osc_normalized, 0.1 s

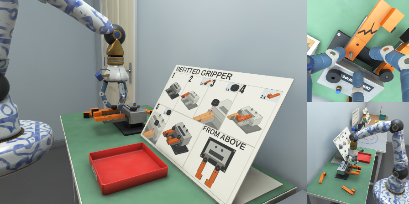R 455 -101 964, 1 0 -100, -5 100 0, 40, tips 0 -28 146, 24 14 147, -24 14 146. Base. Camera 212 -821 1165, 47 85 -24, 88 -48 2

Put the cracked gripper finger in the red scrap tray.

[-0.012, 0.004, -0.019, 0.000, -0.001, -0.024, 0.44, 0.000, 0.000, 0.000, 0.000, 0.000, 0.000, 0.000, 0.000, 0.000, 0.000, 0.000, 0.000]
